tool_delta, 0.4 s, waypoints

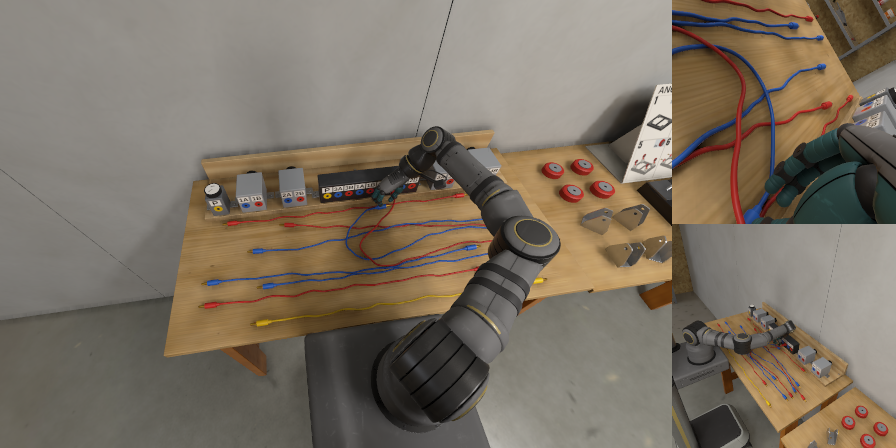R 143 651 540, -2 99 13, -95 2 -32, 18, tips 13 24 105, 20 55 105, 6 54 105. Base. Head -9 55. Camera 1554, 0 82 57, 100 0 0

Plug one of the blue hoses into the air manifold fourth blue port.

R509502460500500500505t499498500i500502500m499503500 B500500500 E500500
